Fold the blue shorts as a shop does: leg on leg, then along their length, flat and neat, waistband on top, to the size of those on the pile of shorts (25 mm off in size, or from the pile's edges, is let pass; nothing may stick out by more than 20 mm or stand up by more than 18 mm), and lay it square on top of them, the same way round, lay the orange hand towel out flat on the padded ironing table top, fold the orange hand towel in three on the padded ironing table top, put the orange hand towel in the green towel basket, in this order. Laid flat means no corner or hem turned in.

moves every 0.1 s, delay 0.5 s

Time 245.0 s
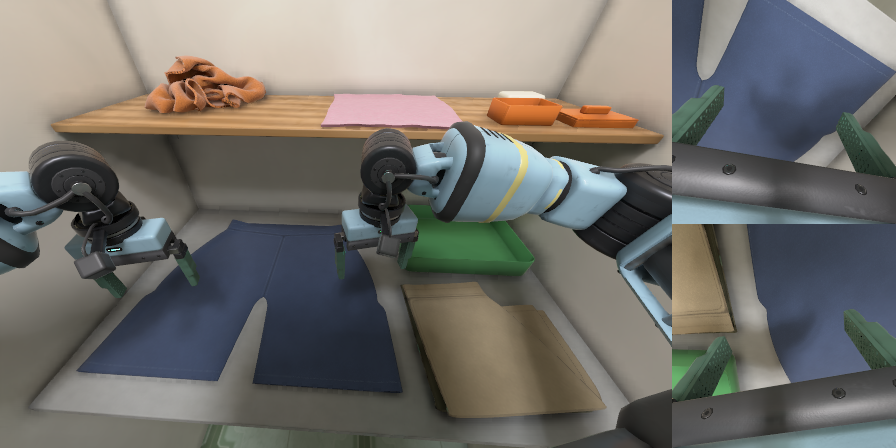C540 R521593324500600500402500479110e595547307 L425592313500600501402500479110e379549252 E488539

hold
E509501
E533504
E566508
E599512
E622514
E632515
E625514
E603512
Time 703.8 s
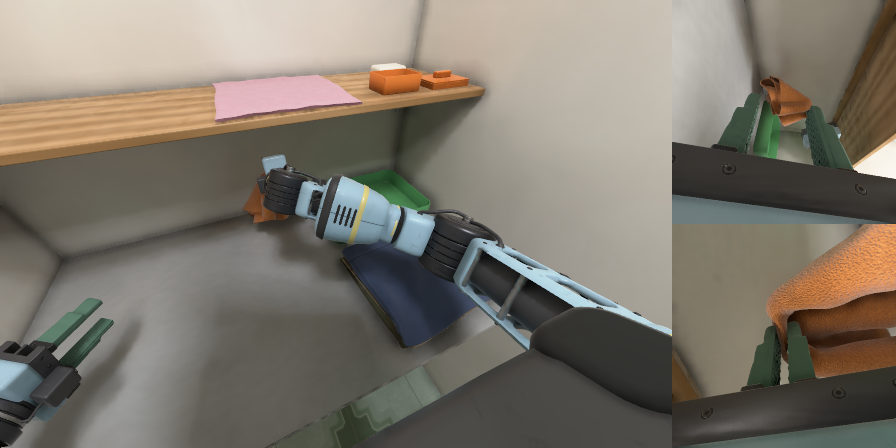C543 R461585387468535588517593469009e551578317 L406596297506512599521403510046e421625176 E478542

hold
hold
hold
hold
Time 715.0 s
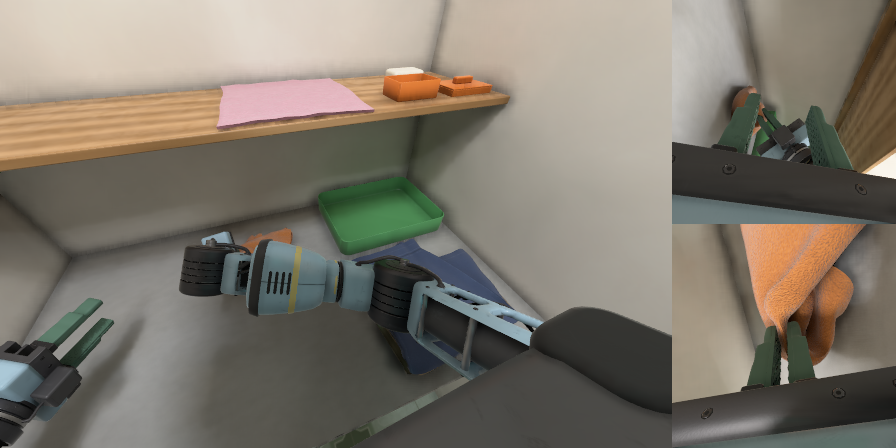C543 R441619344480569569532571438009e527590301 L406597297506512599521403510046e421625176 E478542

R494508497496500498500
R494507497496500499500
R495507498497500499500
hold
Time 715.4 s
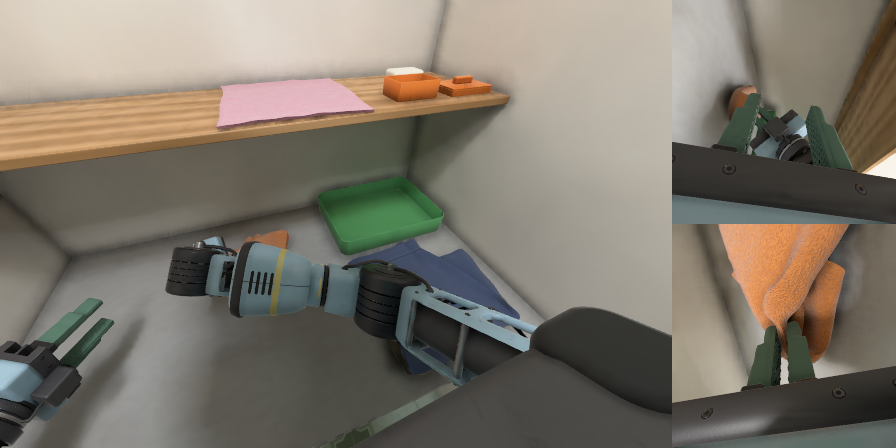C543 R437623342482574564534566433009e522589298 L406597297506512599521403510046e421625176 E478542

R499502499
hold
hold
R499501500e500497503
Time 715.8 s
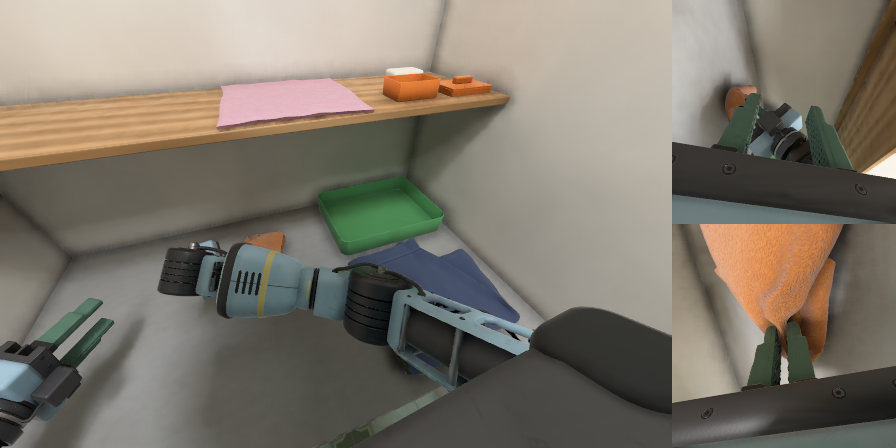C543 R434627341484578561536562430008e518587296 L406597297506512599521403510046e421625176 E478542

Re500490507
Re501485511
Re501482511
Re500481511
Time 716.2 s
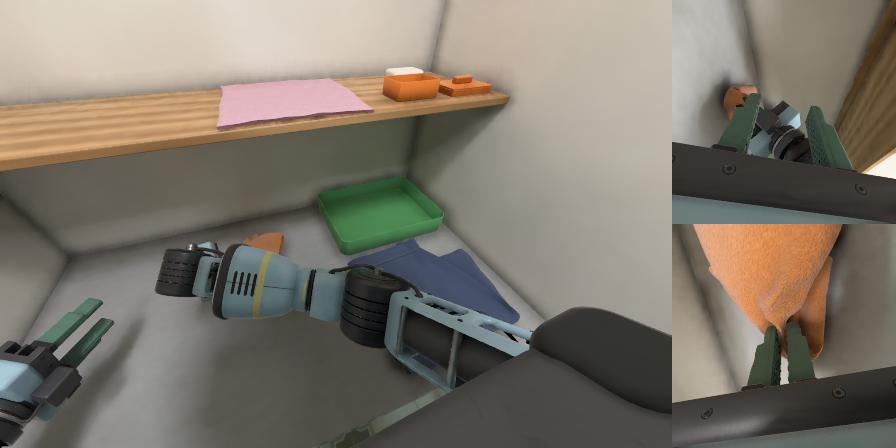C543 R434627341485578561536562430008e518587295 L406597297506512599521403510046e421625176 E478542

Re499480510
Re499480509
Re498479507
R500501500e497478506
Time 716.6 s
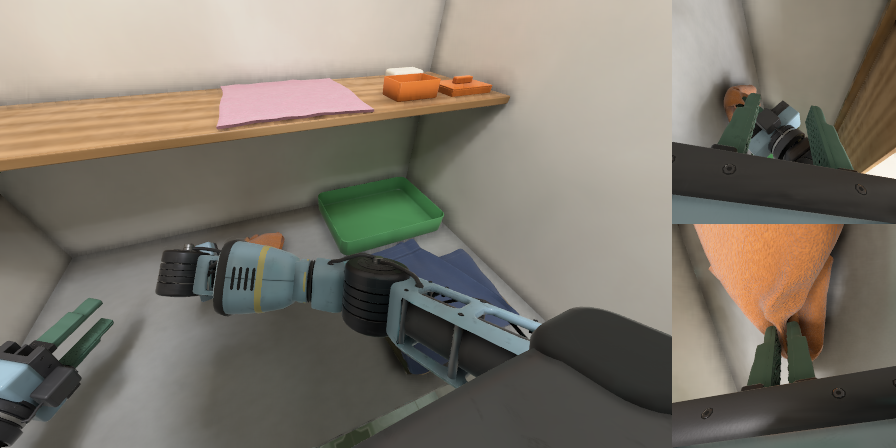C543 R433627341485578561536562430008e518582299 L406596297506512599521403510046e421625176 E478542

Re496479504
hold
hold
hold
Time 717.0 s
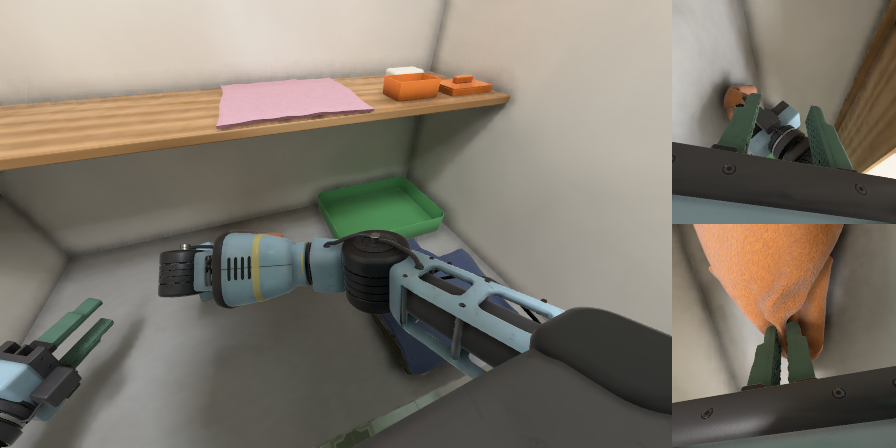C543 R433627341485578561536562430008e518573303 L406596297506512599521403510046e421625176 E478542

hold
R500501500499500500506
hold
R500501501500500500510
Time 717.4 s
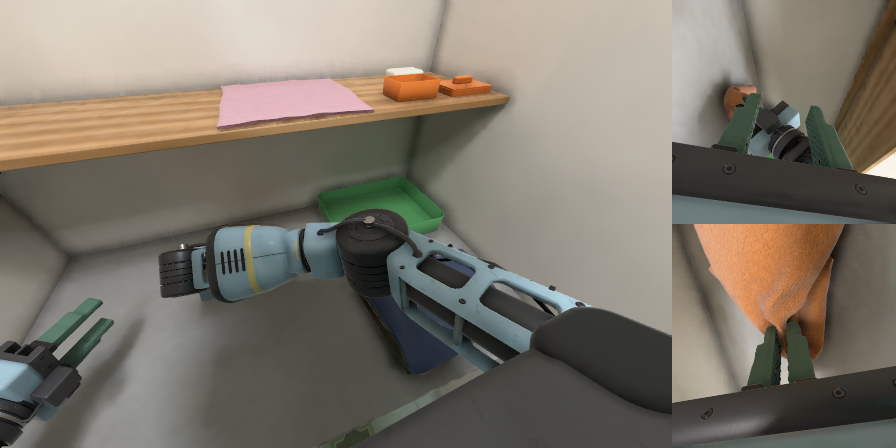C543 R433627341485578561536562430008e517567304 L406597297506512599521403510046e421625176 E478542

hold
R500500500500500500497
hold
R500500501
hold
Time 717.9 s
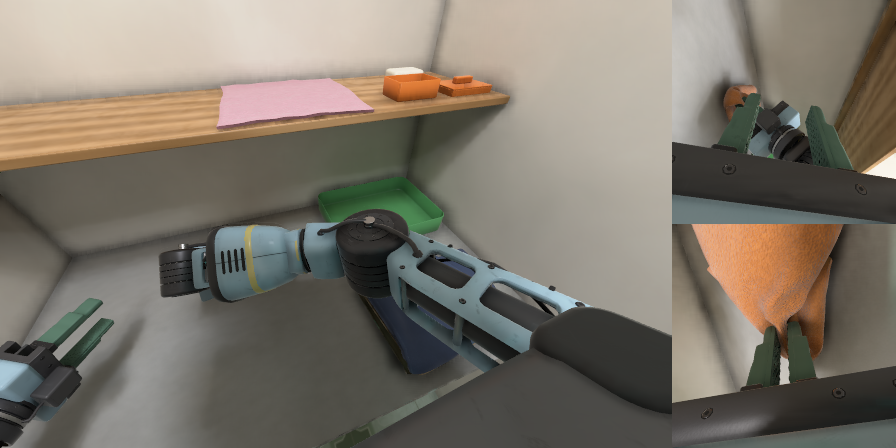C543 R433627341485578560536561430020e517567304 L406597297506512599521403510046e421625176 E478542

R500500500500500500507
hold
R500500500500500500504
Re499496501
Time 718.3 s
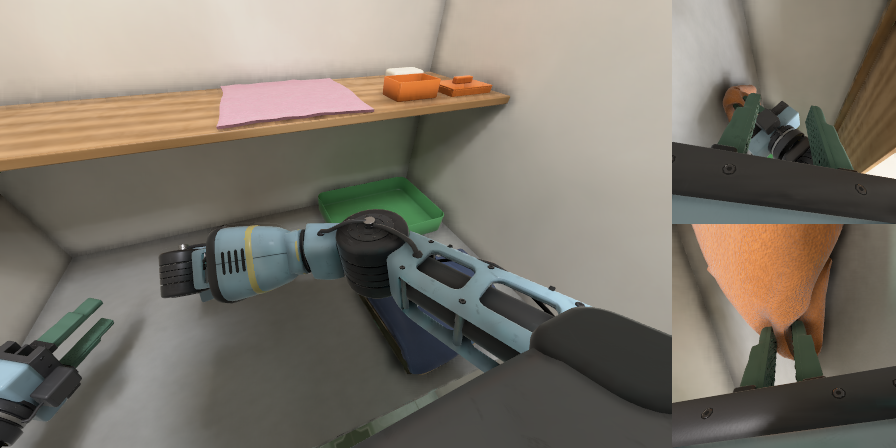C543 R433627341485578561536561430017e517567304 L406596297506512599521403510046e421625176 E478542

R500498498
R501496495500499499500
R502494493
R503493491500499499500
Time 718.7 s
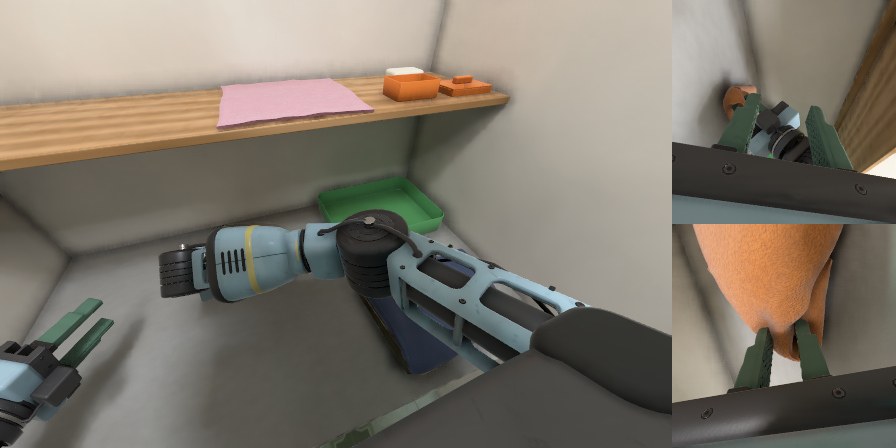C543 R433627341485578561536561430026e517567304 L406596297506512599521403510046e421625176 E478542

R503491489500499499503
R502490489500499500500
R503490490
R503491492500501501500
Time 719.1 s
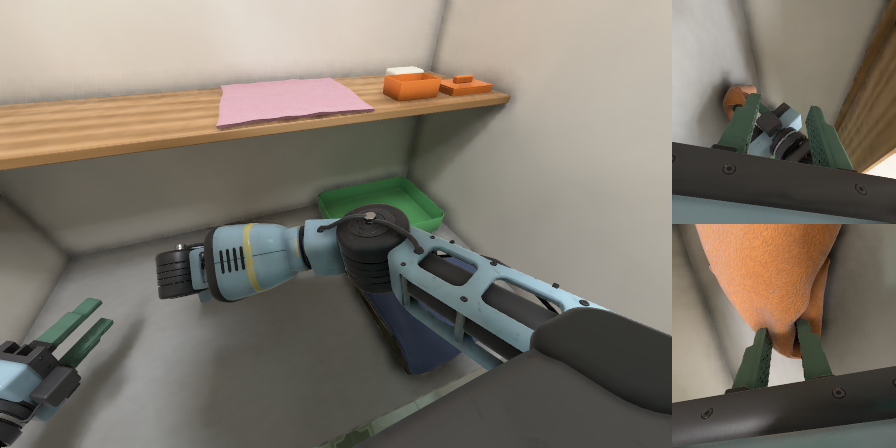C543 R434625339485578560537561430026e517565305 L406596297506512599521403510046e421625176 E478542

R502491494499503501500
R501492498499504502500
R501493500498505503504
R504493501498507504500
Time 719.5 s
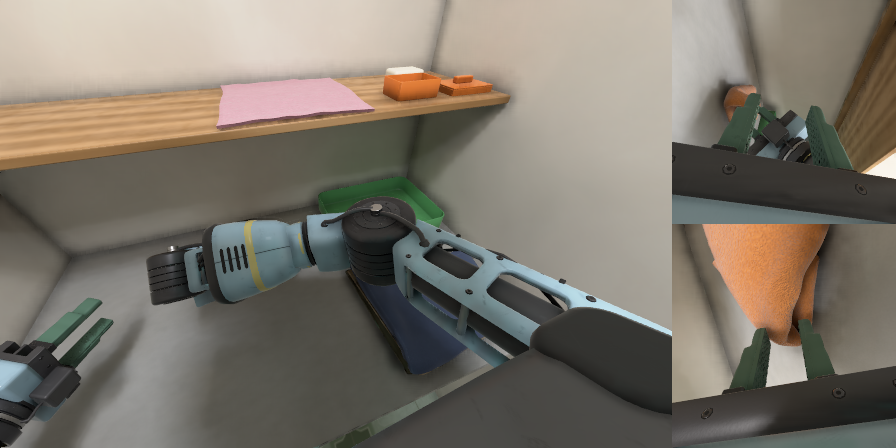C543 R435621334484578560538561431029e519563307 L406596297506512599521403510046e421625176 E478542

R506493502497509505500
R507493503497510505500
R508493504497511506503
R508493504496512507500
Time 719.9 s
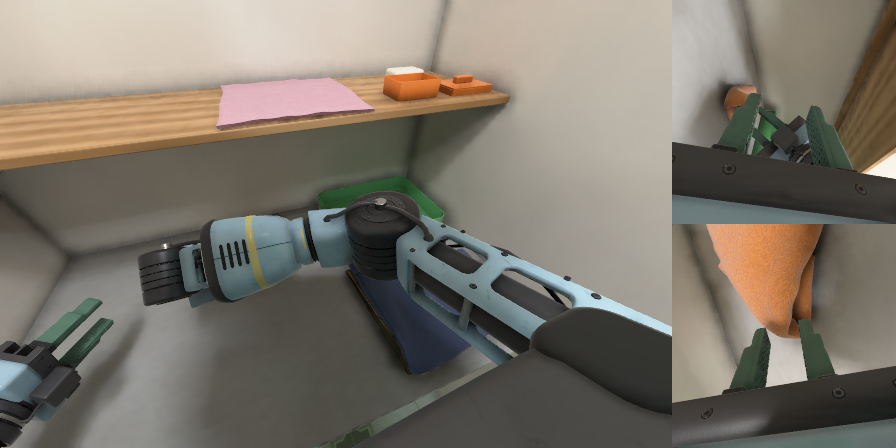C543 R436617333485579560532561428033e520562308 L406596297506512599521403510046e421625176 E478542

R509494504496513508500
R510495504496514508500e508499505
R510496504496514508503
R510496504496515508500
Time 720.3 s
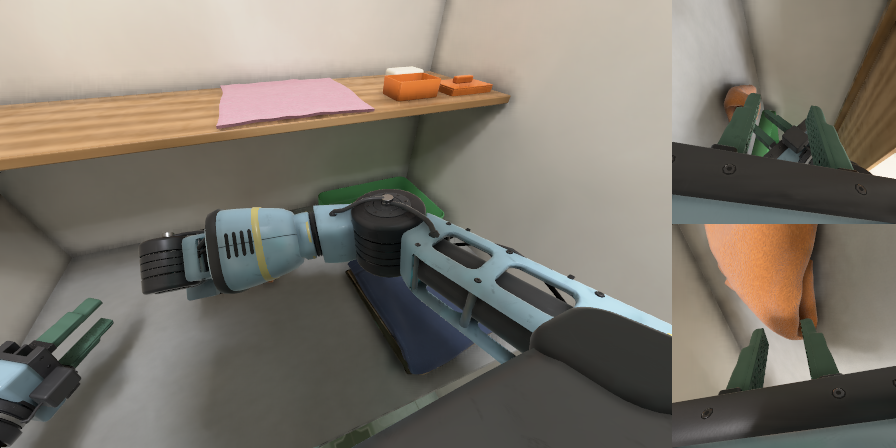C543 R439614334487580559516560421036e522562309 L406596297506512599521403510046e421625176 E478542

R510498504495515508500
R508499503495515508500
R508501504496514508500
R508501504496514508500
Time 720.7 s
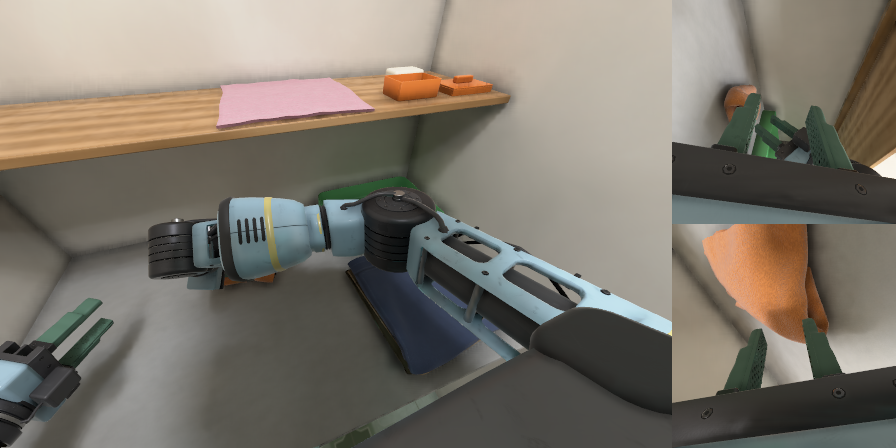C543 R443612336489582556491555417039e525562311 L406596297506512599521403510046e421625176 E478542

R507501504496513508503
R507500505496513508500
R507501505496513507500
R507501505496512507500
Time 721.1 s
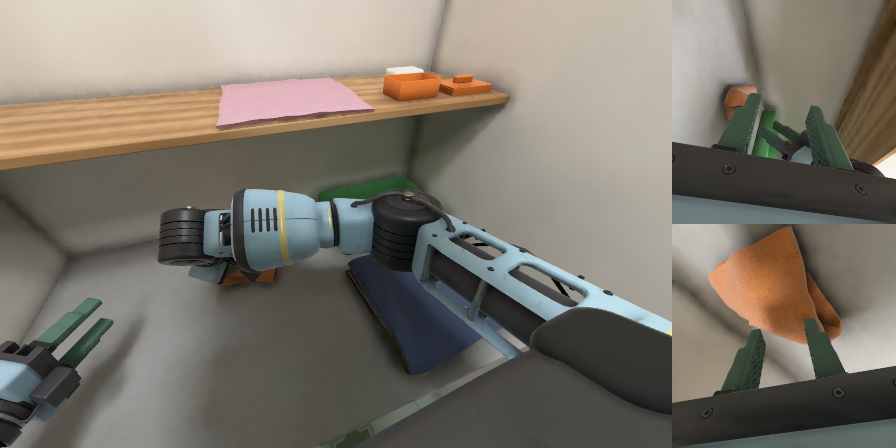C543 R447611338491585552466547418039e529564313 L406596297506512599521403510046e421625176 E478542

R506501505497512507500
R506501506497512506500e506502502
R506502506496511506500e506501502
R506502506497511506500
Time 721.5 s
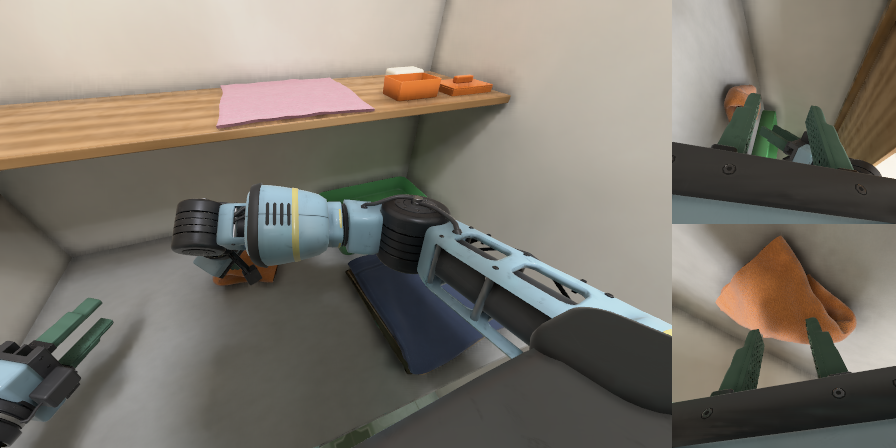C543 R450611339491587548445536425042e532567313 L406596297506512599521403510046e421625176 E478542

R506503506497510506500
R506503506497510506500
R505502507497510506500
R505503506497510506500
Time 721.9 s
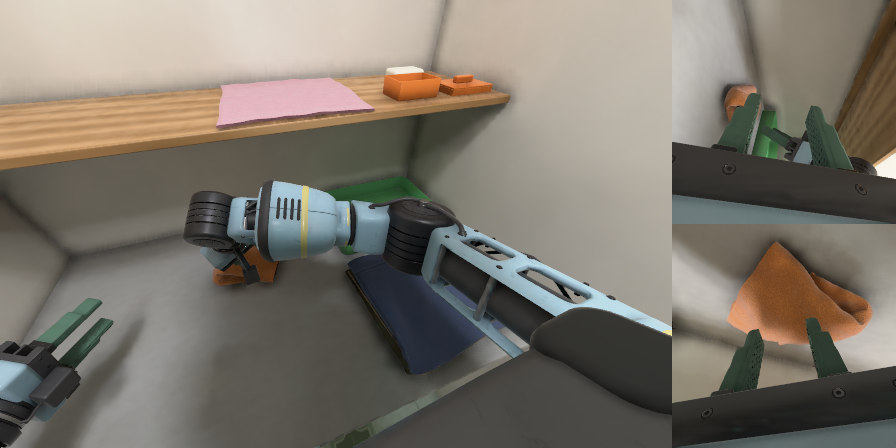C543 R453612342491589545429526434042e535569314 L406596297506512599521403510046e421625176 E478542

R505504507497509505503
R505504507497509505500
R504503507497509505500
R504504506498509505500
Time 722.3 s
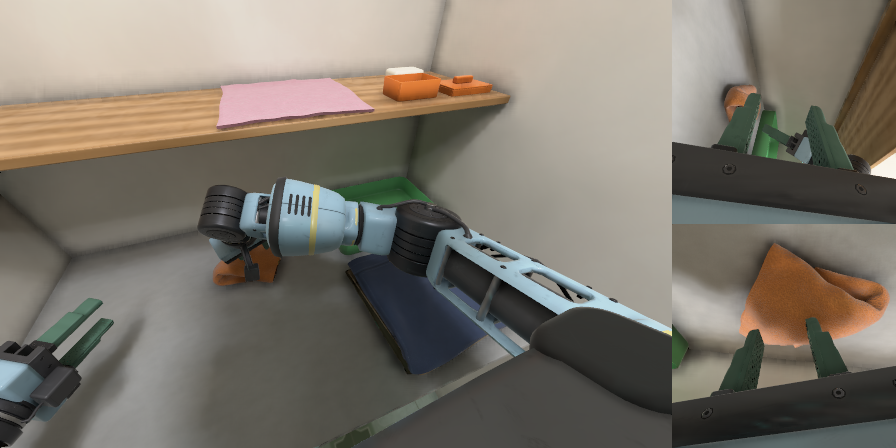C543 R455613345489590542418516446042e537571315 L406596297506512599521403510046e421625176 E478542

R504504506498508505500
R504504506498508505500
R504504507498508505500
R504505506497507504500
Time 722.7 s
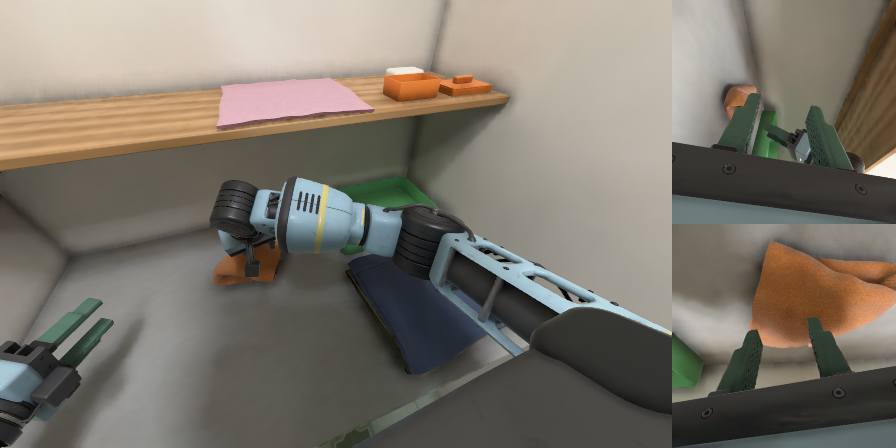C543 R458615348488591540410507458045e539573315 L406596297506512599521403510046e421625176 E478542

R504505506497507504500
R503505506498507504500
R503504506499507504500
R503504505498507504500
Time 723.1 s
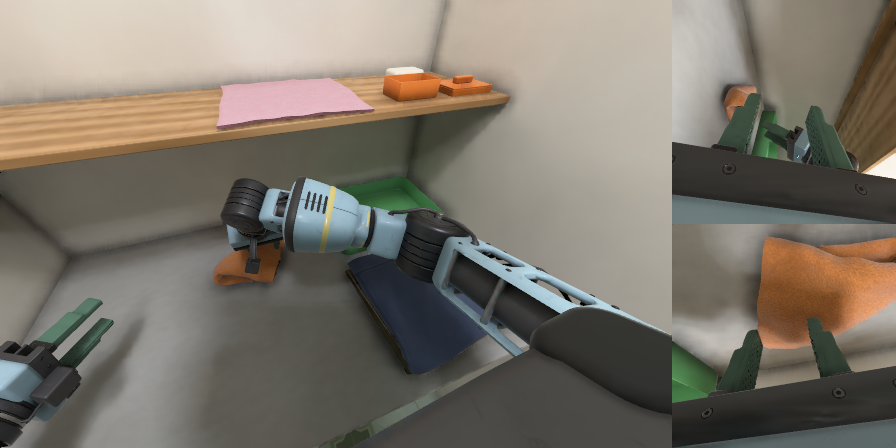C543 R459617351486591538405499469045e542576315 L406596297506512599521403510046e421625176 E478542

R503505505498506503500
R503505505498506503500
R502503504499505503500
R501502502
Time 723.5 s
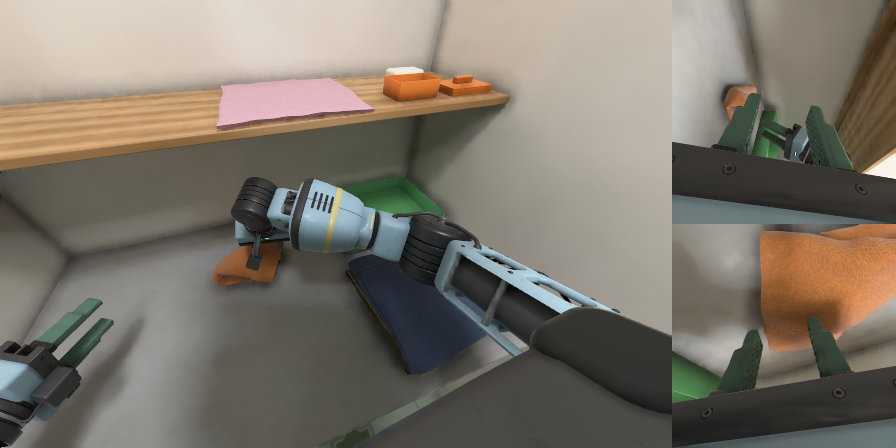C543 R461619353485592537402492480045e543578315 L406596297506512599521403510046e421625176 E478542

Re502497502
hold
hold
R500503500499500501500
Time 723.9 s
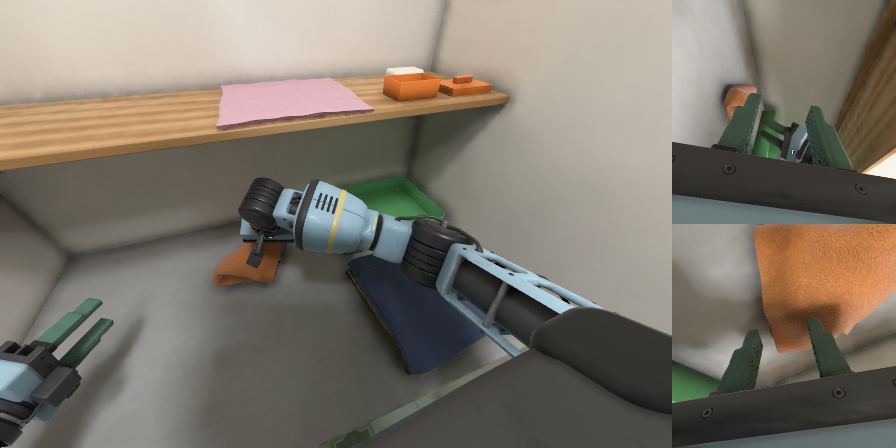C543 R462620355484592536402487489045e544579314 L406596297506512599521403510046e421625176 E478542

R500506501498501501503
R500509501498501501500
R500510501498501502500
R501512501497501502500
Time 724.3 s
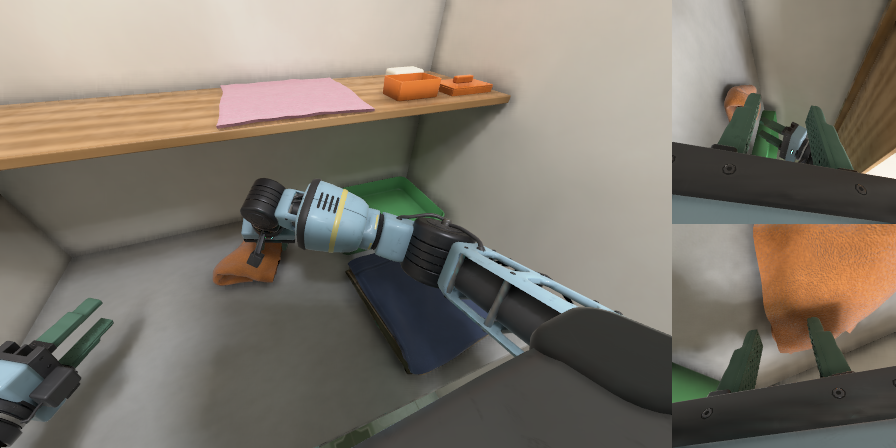C543 R462621355484592536401487489045e545578315 L406596297506512599521403510046e421625176 E478542

R501512501497501502500
R500512501497501501500
R501511501497501501503
R501510501498501501500
